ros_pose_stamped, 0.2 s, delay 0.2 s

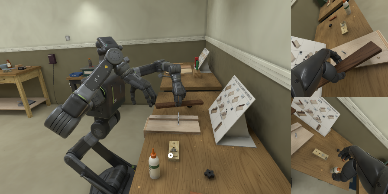R 365 -315 1161, -1 0 -100, 100 5 -1, 62, tips 15 8 124, 21 85 125, 4 85 125, -12 86 122, -28 88 109. L 461 86 987, -5 12 -99, -42 90 13, 34, tips 14 -22 124, 24 -71 125, 6 -71 125, -10 -43 56, -22 -42 51. Base. Camera 593 -993 1466, -28 89 -37, 96 27 -7
right_pose: {position: {x: 0.3651, y: -0.3146, z: 1.1615}, orientation: {x: -0.688, y: -0.726, z: 0.001, w: 0.003}}
right_gripper: {position: 0.0622}
right_thumb: {thumb_x: 0.0152, thumb_y: 0.0078, thumb_z: 0.1242}
right_index: {index_x: 0.0210, index_y: 0.0850, index_z: 0.1254}
right_middle: {middle_x: 0.0040, middle_y: 0.0850, middle_z: 0.1253}
right_ring: {ring_x: -0.0122, ring_y: 0.0860, ring_z: 0.1218}
right_little: {little_x: -0.0278, little_y: 0.0885, little_z: 0.1094}
left_pose: {position: {x: 0.4610, y: 0.0864, z: 0.9872}, orientation: {x: 0.217, y: -0.974, z: -0.065, w: 0.013}}
left_gripper: {position: 0.0341}
left_thumb: {thumb_x: 0.0143, thumb_y: -0.0216, thumb_z: 0.1242}
left_index: {index_x: 0.0236, index_y: -0.0705, index_z: 0.1252}
left_middle: {middle_x: 0.0064, middle_y: -0.0708, middle_z: 0.1251}
left_ring: {ring_x: -0.0105, ring_y: -0.0429, ring_z: 0.0561}
left_little: {little_x: -0.0221, little_y: -0.0422, little_z: 0.0509}
base: {forward: 0.0000, left: 0.0000, turn_left: 0.000}

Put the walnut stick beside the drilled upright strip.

right_pose: {position: {x: 0.3654, y: -0.3151, z: 1.1614}, orientation: {x: -0.687, y: -0.726, z: 0.001, w: 0.003}}
right_gripper: {position: 0.0625}
right_thumb: {thumb_x: 0.0150, thumb_y: 0.0072, thumb_z: 0.1242}
right_index: {index_x: 0.0210, index_y: 0.0851, index_z: 0.1254}
right_middle: {middle_x: 0.0040, middle_y: 0.0852, middle_z: 0.1253}
right_ring: {ring_x: -0.0121, ring_y: 0.0861, ring_z: 0.1218}
right_little: {little_x: -0.0277, little_y: 0.0885, little_z: 0.1094}
left_pose: {position: {x: 0.4284, y: 0.0202, z: 0.9848}, orientation: {x: 0.072, y: -0.994, z: -0.081, w: 0.003}}
left_gripper: {position: 0.0195}
left_thumb: {thumb_x: 0.0165, thumb_y: -0.0498, thumb_z: 0.1161}
left_index: {index_x: 0.0217, index_y: -0.0562, index_z: 0.1211}
left_middle: {middle_x: 0.0054, middle_y: -0.0563, middle_z: 0.1200}
left_ring: {ring_x: -0.0107, ring_y: -0.0431, ring_z: 0.0561}
left_little: {little_x: -0.0215, little_y: -0.0414, little_z: 0.0516}
base: {forward: -0.0001, left: -0.0001, turn_left: 0.000}
